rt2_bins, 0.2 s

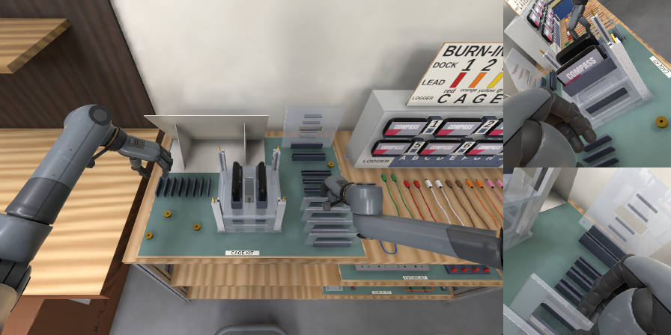R 529 -260 90, 3 1 -100, 100 8 4, 9, tips 17 33 123, 25 58 125, 6 59 125, -14 59 121. L 555 286 211, -1 0 -100, -16 99 0, 33, tips 17 -22 124, 26 -71 124, 6 -71 124, -15 -71 121. Base. Head -1 52. Camera 126 -1 774, 62 -1 -78, -1 -100 0

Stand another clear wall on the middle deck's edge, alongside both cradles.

0 128 128 128 128 128 128 252 128 130 128 128 125 127 128 125 128 128 125 128 128 128 128 128 128 128 168 128 128 128 128 128 128 128 128 128 128 128 128 128 128 128 128 128
